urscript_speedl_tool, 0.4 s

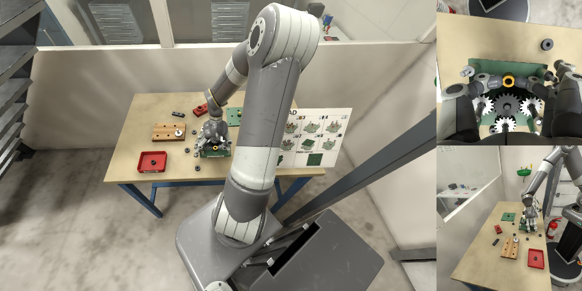R -16 730 488, -3 97 -24, -100 -5 -7, 18, tips 0 -23 157, 30 95 177, 0 18 160, -30 94 176. Base. Head -36 55. Camera 795, 0 82 57, 100 0 0

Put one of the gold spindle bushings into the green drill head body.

speedl(in_tool([-0.003, 0.000, 0.007, 0.00, -0.23, -0.01]), a=5)
rq_move(249)
set_thumb([0.000, 0.000, 0.000])
set_index([0.000, 0.000, 0.000])
set_middle([0.000, 0.000, 0.000])
set_ring([0.000, 0.000, 0.000])
set_base([0.000, 0.000, 0.000])
set_head([0.00, 0.00])
